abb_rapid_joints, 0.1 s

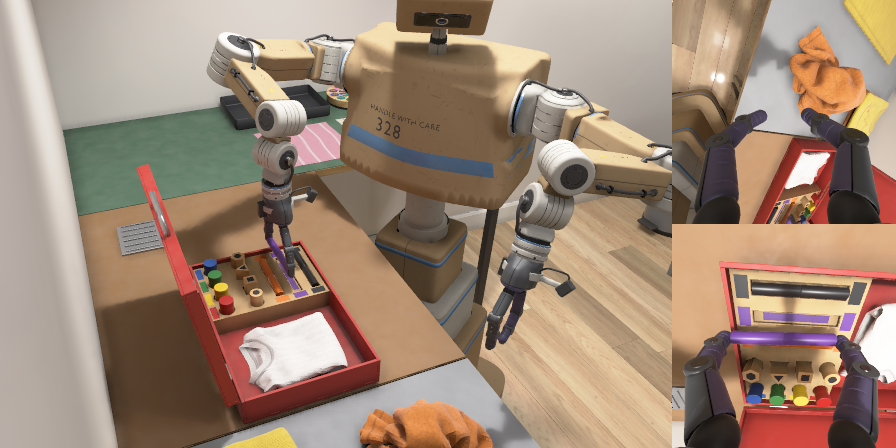R joints 109 13 -112 94 -72 15 113, 404 -147 93, 0 0 -100, 54 84 -1, 120, tips 0 -69 146, 0 68 147. L joints 94 60 -79 116 -84 -14 -42, 452 352 146, 43 -4 -90, 89 -10 44, 40, tips 0 28 146, 0 -28 147. Torso joints 463. Base. Camera 1282 555 905, -70 -45 -55, -54 84 1
T_ROB_R: MoveAbsJ [108.8,13.3,-111.6,93.8,-71.5,15.4,112.8], vmax, fine, tool0;
T_ROB_R: g_MoveTo 120.3;
T_ROB_R: Set_thumb [0.0,-69.1,146.1];
T_ROB_R: Set_index [0.0,67.8,147.1];
T_ROB_L: MoveAbsJ [93.7,59.7,-79.3,115.5,-84.2,-14.0,-42.0], vmax, fine, tool0;
T_ROB_L: g_MoveTo 39.7;
T_ROB_L: Set_thumb [0.0,28.4,146.0];
T_ROB_L: Set_index [0.0,-27.8,146.6];
Set_torso [463.4];
Set_base [0.0,0.0,0.0];

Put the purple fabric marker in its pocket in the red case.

T_ROB_R: MoveAbsJ [107.0,9.8,-111.4,91.0,-71.3,14.6,114.5], vmax, fine, tool0;
T_ROB_R: g_MoveTo 105.6;
T_ROB_R: Set_thumb [0.0,-64.6,147.3];
T_ROB_R: Set_index [0.0,61.5,148.7];
T_ROB_L: g_MoveTo 39.8;
T_ROB_L: Set_thumb [0.0,28.6,146.0];
T_ROB_L: Set_index [0.0,-28.4,146.5];
